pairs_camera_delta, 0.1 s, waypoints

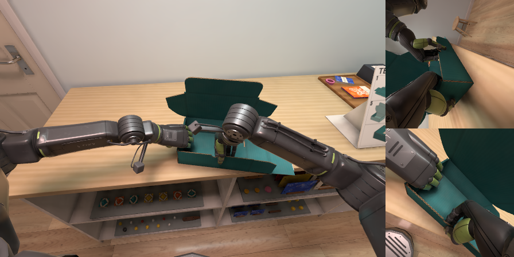R 91 103 567, 0 87 49, 0 -49 87, 0, tips 16 40 122, 22 54 125, 5 53 124, -12 50 121, -27 53 110. L -43 57 638, 11 19 98, -99 -2 11, 7, tips 15 -39 123, 21 -60 124, 4 -60 125, -12 -62 121, -28 -62 109. Base. Head 12 46. Camera 1382, 0 -70 -72

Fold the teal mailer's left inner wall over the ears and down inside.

R: position x=-1 y=+3 z=+1 rotation rx=+0.4 ry=-0.2 rz=-0.3 thumb thumb_x=+1 thumb_y=+25 thumb_z=-12 index index_x=-2 index_y=-14 index_z=-6 middle middle_x=-1 middle_y=-4 middle_z=-3 ring ring_x=+0 ring_y=-2 ring_z=-1 little little_x=+0 little_y=+1 little_z=+0 | L: position x=+0 y=+5 z=+4 rotation rx=-0.6 ry=-0.2 rz=+0.3 grip=-6 thumb thumb_x=+2 thumb_y=-5 thumb_z=-1 index index_x=+0 index_y=+1 index_z=-1 middle middle_x=+0 middle_y=+1 middle_z=+0 ring ring_x=+0 ring_y=+1 ring_z=+0 little little_x=+1 little_y=+2 little_z=-1 | base forward=+0 left=+0 turn_left=+0.0 | head pan=-0.8 tilt=-0.3
